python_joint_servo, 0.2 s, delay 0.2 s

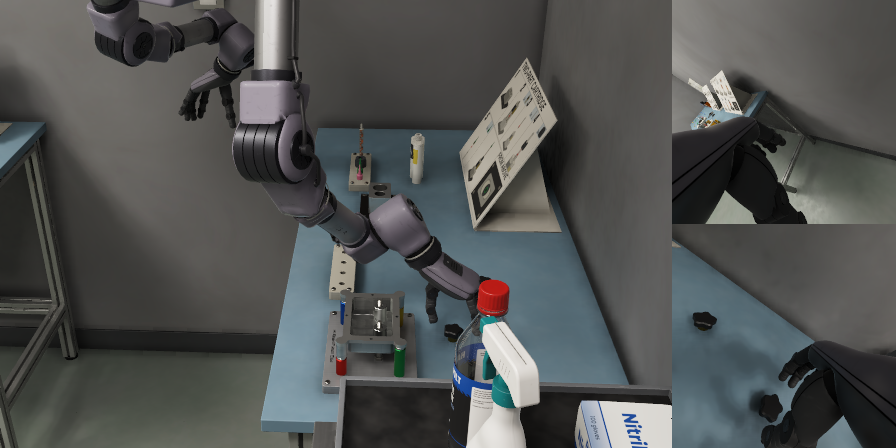R joints -27 12 73 -40 -39 100, 208 -440 48, 0 0 -100, 46 -89 0, 58, tips 15 10 124, 24 83 125, 5 83 125, -14 83 121, -36 84 110. L joints 17 11 69 155 89 -95, 473 366 156, -9 -3 -100, -1 -100 3, 96, tips 15 12 123, 26 -105 124, 5 -106 125, -16 -106 122, -40 -102 103. Torso joints 751. Base. Camera -900 -978 898, 71 51 -48, 58 -81 0
right.servo_j([-0.477, 0.201, 1.283, -0.705, -0.677, 1.743])
right.gripper.move(0.058)
right.move_thumb(0.015, 0.010, 0.124)
right.move_index(0.024, 0.083, 0.125)
right.move_middle(0.005, 0.083, 0.125)
right.move_ring(-0.014, 0.083, 0.121)
right.move_little(-0.036, 0.084, 0.110)
left.servo_j([0.300, 0.201, 1.202, 2.714, 1.547, -1.659])
left.gripper.move(0.096)
left.move_thumb(0.015, 0.012, 0.123)
left.move_index(0.026, -0.105, 0.124)
left.move_middle(0.005, -0.106, 0.125)
left.move_ring(-0.016, -0.106, 0.122)
left.move_little(-0.040, -0.102, 0.103)
torso.move(0.751)
base.move(0.000, 0.000, 0.000)

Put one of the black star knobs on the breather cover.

right.servo_j([-0.429, 0.193, 1.156, -0.782, -0.616, 1.827])
right.gripper.move(0.027)
right.move_thumb(0.015, 0.026, 0.124)
right.move_index(0.022, 0.066, 0.125)
right.move_middle(0.005, 0.066, 0.125)
right.move_ring(-0.013, 0.067, 0.121)
right.move_little(-0.033, 0.069, 0.110)
